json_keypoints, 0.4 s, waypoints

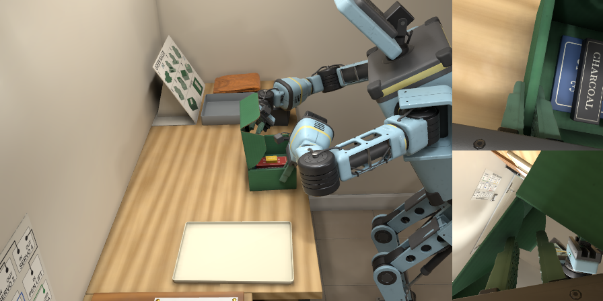R 582 2 124, 2 100 -9, -71 -5 -71, 22. L 458 174 49, 43 9 -90, 20 -98 0, 9. Base. Camera 266 1580 970, 23 -84 -50, -97 -22 -7
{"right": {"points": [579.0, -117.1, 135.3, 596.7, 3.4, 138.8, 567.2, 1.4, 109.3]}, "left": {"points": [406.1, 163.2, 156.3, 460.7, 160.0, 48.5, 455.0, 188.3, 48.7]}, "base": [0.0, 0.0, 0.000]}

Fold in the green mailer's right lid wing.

{"right": {"points": [575.2, -121.6, 135.5, 593.2, -1.2, 139.1, 563.6, -3.2, 109.5]}, "left": {"points": [405.4, 163.9, 151.8, 459.5, 163.0, 44.2, 455.9, 182.7, 44.1]}, "base": [0.1, 0.3, 0.000]}
